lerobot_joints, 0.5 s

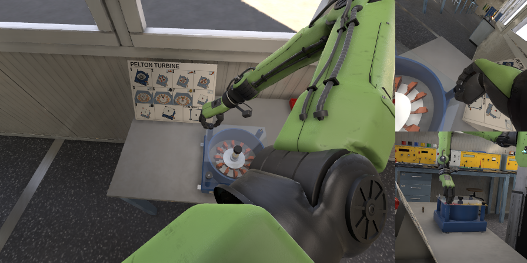R joints -53 113 110 10 70, 391 -329 176, 0 -2 -100, 61 79 -1, 18, tips 15 30 124, 24 63 125, 7 62 125, -10 42 56. Torso joints 749. Base. Head -37 57. Camera 106 -42 751, 43 -33 -84, -61 -80 0
{"j1.pos": -52.7, "j2.pos": 112.8, "j3.pos": 110.4, "j4.pos": 9.6, "j5.pos": 69.7, "grip.pos": 19, "thumb_x.pos": 15.2, "thumb_y.pos": 29.5, "thumb_z.pos": 123.7, "index_x.pos": 23.9, "index_y.pos": 63.0, "index_z.pos": 125.2, "middle_x.pos": 6.6, "middle_y.pos": 62.1, "middle_z.pos": 125.5, "ring_x.pos": -9.9, "ring_y.pos": 42.2, "ring_z.pos": 55.8, "t1.pos": 749.1, "forward.pos": 0.0, "left.pos": 0.0, "turn_left.pos": 0.0, "pan.pos": -37.3, "tilt.pos": 57.3}

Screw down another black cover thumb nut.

{"j1.pos": -50.9, "j2.pos": 106.8, "j3.pos": 116.3, "j4.pos": -5.6, "j5.pos": 80.9, "grip.pos": 2, "thumb_x.pos": 17.1, "thumb_y.pos": 47.9, "thumb_z.pos": 117.8, "index_x.pos": 22.1, "index_y.pos": 53.0, "index_z.pos": 122.2, "middle_x.pos": 5.5, "middle_y.pos": 52.6, "middle_z.pos": 121.0, "ring_x.pos": -9.9, "ring_y.pos": 42.6, "ring_z.pos": 55.9, "t1.pos": 749.1, "forward.pos": 0.0, "left.pos": 0.0, "turn_left.pos": 0.0, "pan.pos": -37.3, "tilt.pos": 57.3}
